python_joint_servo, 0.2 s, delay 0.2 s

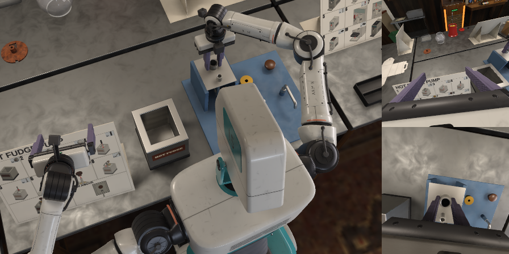R joints 107 27 -113 70 -71 81 -138, 569 -196 162, -1 0 -100, -7 -100 0, 36. L joints 140 101 -94 136 -86 81 -153, 405 352 386, 78 -16 -61, -20 -98 0, 128. Torso joints 353. Base. Camera -189 240 1460, 39 -18 -90, -42 -91 -1
right.servo_j([1.859, 0.473, -1.973, 1.219, -1.231, 1.420, -2.404])
right.gripper.move(0.036)
left.servo_j([2.451, 1.755, -1.646, 2.369, -1.508, 1.407, -2.663])
left.gripper.move(0.128)
torso.move(0.353)
base.move(0.000, 0.000, 0.000)

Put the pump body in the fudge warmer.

right.servo_j([1.907, 0.469, -1.948, 1.198, -1.211, 1.490, -2.412])
right.gripper.move(0.000)
left.servo_j([2.451, 1.756, -1.646, 2.370, -1.508, 1.407, -2.663])
